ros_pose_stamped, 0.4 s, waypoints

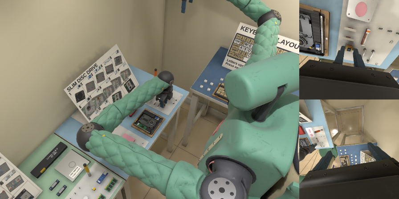R 543 -718 1226, 0 0 -100, 0 -100 0, 110. L 484 -305 834, 0 0 -100, -12 -99 0, 27. Camera 174 535 1978, 27 -57 -78, -90 -44 0
right_pose: {position: {x: 0.5433, y: -0.7179, z: 1.2258}, orientation: {x: -1.000, y: 0.000, z: 0.001, w: 0.000}}
right_gripper: {position: 0.1100}
left_pose: {position: {x: 0.4838, y: -0.3046, z: 0.8345}, orientation: {x: -0.998, y: 0.060, z: 0.001, w: 0.000}}
left_gripper: {position: 0.0270}

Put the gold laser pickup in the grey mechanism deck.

right_pose: {position: {x: 0.5441, y: -0.7175, z: 1.2256}, orientation: {x: -1.000, y: 0.000, z: 0.001, w: 0.000}}
left_pose: {position: {x: 0.4839, y: -0.3049, z: 0.8324}, orientation: {x: -0.998, y: 0.061, z: -0.001, w: 0.000}}
left_gripper: {position: 0.0260}
